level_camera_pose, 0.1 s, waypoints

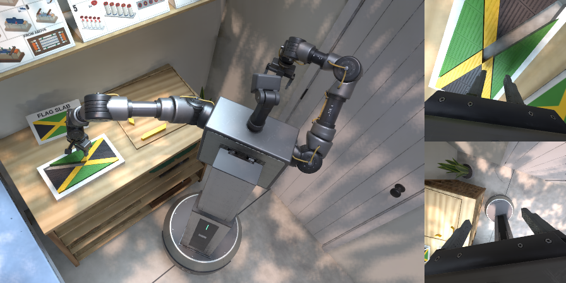R 516 1140 1095, 0 100 0, 93 0 -36, 110. L -392 1494 810, -1 100 0, -86 0 51, 39. Base. Camera 1574, 15 84 53, 98 -17 0
R629785524500600500593500464110 L402874453499600500414500551039 B500500500

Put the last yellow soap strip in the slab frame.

L414874475500600500417500556042
